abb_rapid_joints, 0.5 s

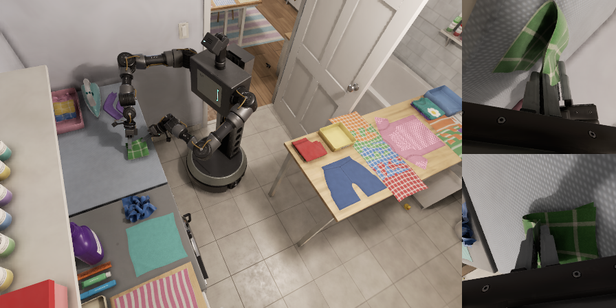R joints 97 28 -113 91 -36 -8 1, 672 -119 893, 46 40 -79, -34 -75 -57, 6. L joints 65 4 -80 101 -45 -75 -128, 584 -99 900, 81 -30 -50, 58 26 77, 2. Torso joints 679. Base. Camera 988 881 2238, -45 -34 -83, -70 71 9
T_ROB_R: MoveAbsJ [97.3,28.3,-113.0,91.4,-35.7,-8.4,1.2], vmax, fine, tool0;
T_ROB_R: g_MoveTo 6.4;
T_ROB_L: MoveAbsJ [64.8,4.5,-79.8,100.5,-44.6,-75.5,-128.3], vmax, fine, tool0;
T_ROB_L: g_MoveTo 2.2;
Set_torso [678.6];
Set_base [0.0,0.0,0.0];

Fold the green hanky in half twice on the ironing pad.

T_ROB_R: MoveAbsJ [95.9,31.1,-112.6,93.6,-32.3,-10.0,-0.2], vmax, fine, tool0;
T_ROB_R: g_MoveTo 8.1;
T_ROB_L: MoveAbsJ [62.7,1.9,-75.8,98.2,-51.1,-76.6,-132.0], vmax, fine, tool0;
T_ROB_L: g_MoveTo 3.1;
Set_torso [677.6];
